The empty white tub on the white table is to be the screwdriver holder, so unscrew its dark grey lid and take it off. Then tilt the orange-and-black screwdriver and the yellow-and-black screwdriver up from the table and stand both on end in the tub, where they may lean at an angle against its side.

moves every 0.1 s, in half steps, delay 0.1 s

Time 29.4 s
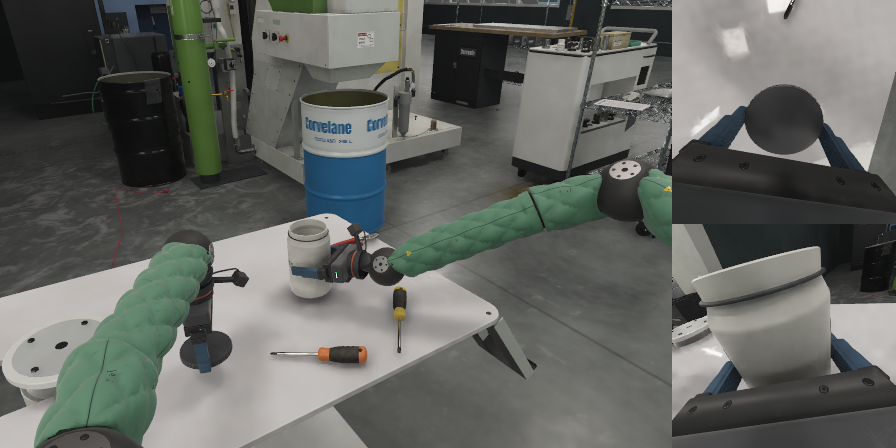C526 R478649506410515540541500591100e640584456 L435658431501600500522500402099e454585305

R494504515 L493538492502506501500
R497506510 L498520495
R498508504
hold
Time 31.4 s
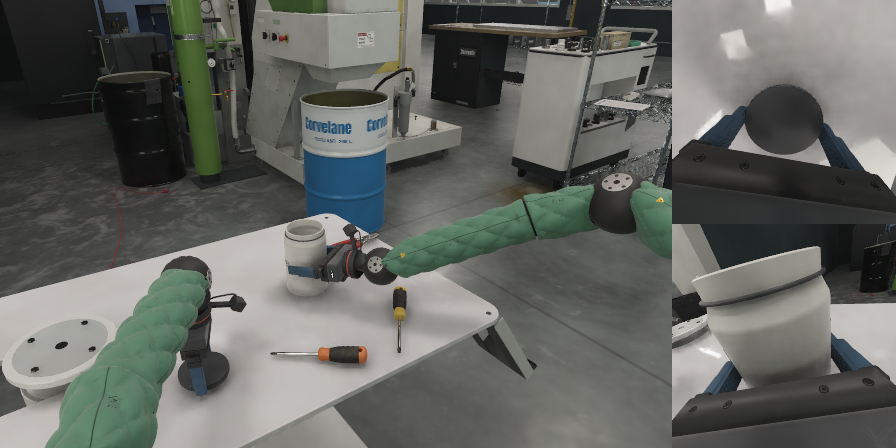C526 R476652510410514541541500591100e638590456 L433669430501600500517500402099e454591305

L503500499
L503500499
L504500502
L503500499
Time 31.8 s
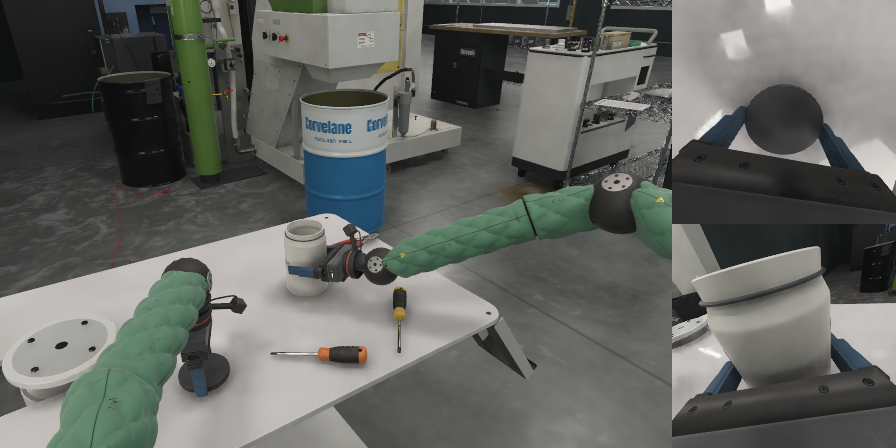C526 R476652510410514541541500591100e638590456 L434670430501600500517500402099e454591305

L503500499
hold
L503500499
L503500499
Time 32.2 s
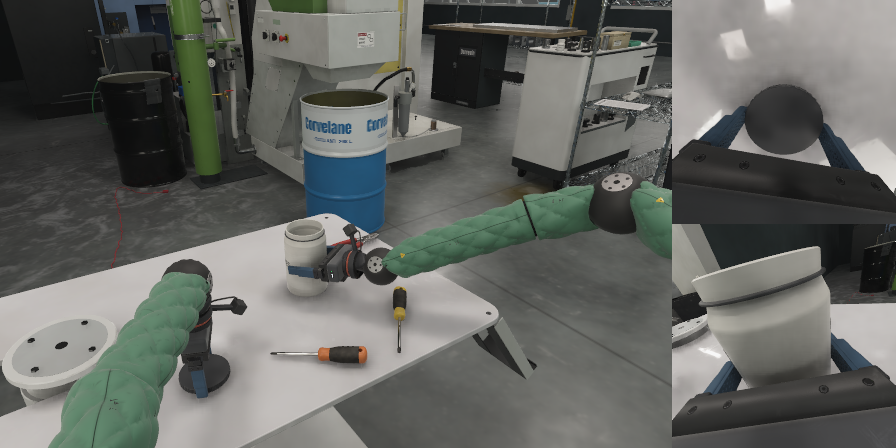C526 R476652510410514541541500591100e638590456 L434671430501600500517500402099e454592305

L503500499
L503500499
Le508508524
L504498497
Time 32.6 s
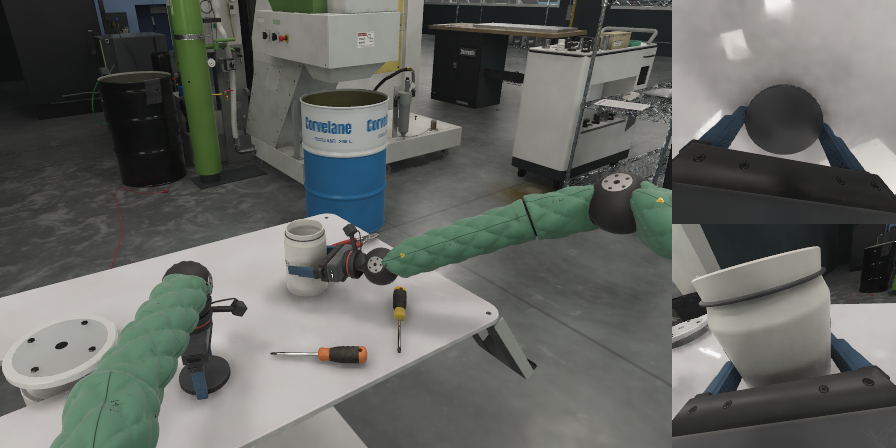C526 R476652510410514541541500591100e638590456 L434672430501600500517500402099e454592305

L503500499
L503502499
R504496497 L503496499
hold
hold
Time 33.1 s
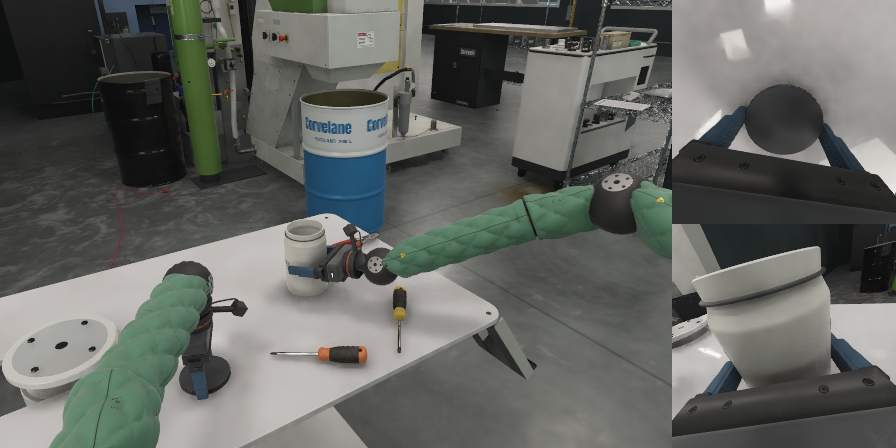C526 R476652510410514541541500591100e637590456 L434672430500600500517500402099e454591305

hold
hold
hold
L503496499500500500514
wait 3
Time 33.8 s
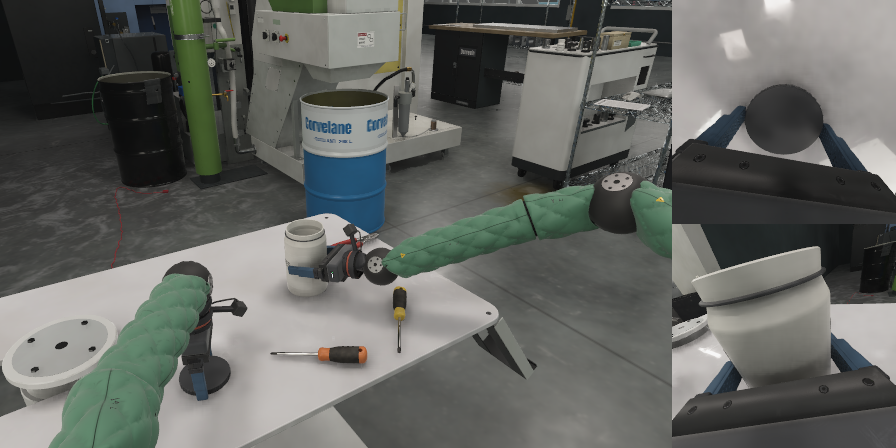C526 R476652510410514541541500591100e638590456 L434672430501600500517500402110e454591305

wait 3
L503492499
L502486501
L502476501
L501468498
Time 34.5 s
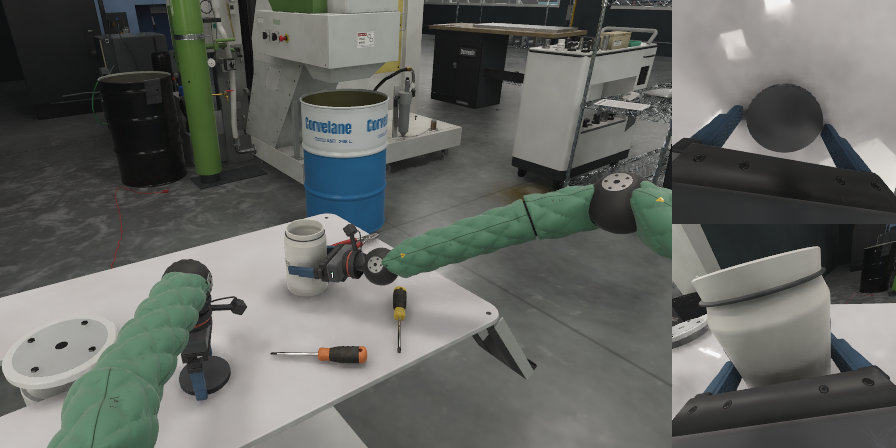C526 R476652510410514541541500591100e638590456 L433670430501600500517500402110e454591305

L501462498
L501464498
L503476499
hold
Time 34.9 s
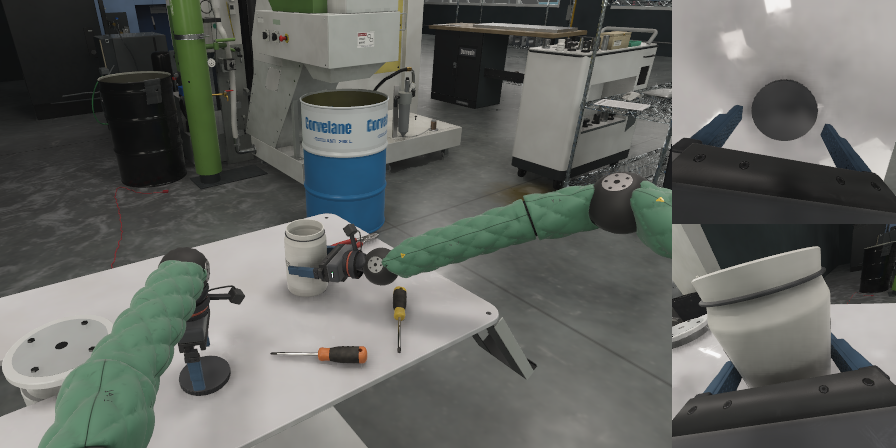C526 R476652510410514541541500591100e638590456 L433664430501600500517500402110e454589304

R503496499
hold
L509494500499500502460
L524492501499502506460
L541486503499504511460e509494522
L561480504501506516460e509482522
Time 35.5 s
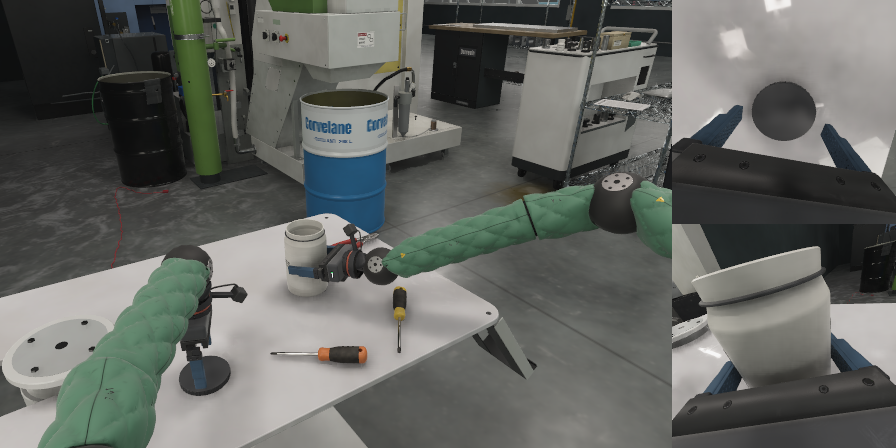C526 R476652510410514541541500591100e638590456 L435663430499600500517500401102e454588305

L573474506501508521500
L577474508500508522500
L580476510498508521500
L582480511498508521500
